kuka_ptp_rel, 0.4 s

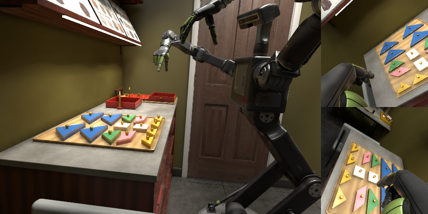R joints 114 47 -90 86 123 -75 -28, 494 -166 1153, 0 0 -100, 34 94 0, 72, tips 15 -12 123, 16 105 124, 6 44 74, -10 40 66, -22 39 60. L joints 7 130 38 113 122 -78 43, 343 254 1275, 0 0 -100, -100 0 0, 96, tips 15 12 123, 21 -106 124, 4 -106 125, -13 -107 122, -28 -104 102. Torso joints 403. Base. Camera 427 1033 1196, 6 -97 -22, -100 -7 4

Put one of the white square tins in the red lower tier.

R: PTP_REL {A1 0.11, A2 0.11, A3 0.02, A4 0.28, A5 -0.02, A6 0.03, A7 0.18}
R: GRIP(72.0)
L: PTP_REL {A1 0.24, A2 -0.14, A3 -0.01, A4 0.13, A5 0.02, A6 -0.14, A7 0.03}
SET_base({forward 72.8, left -0.2, turn_left 13.37})
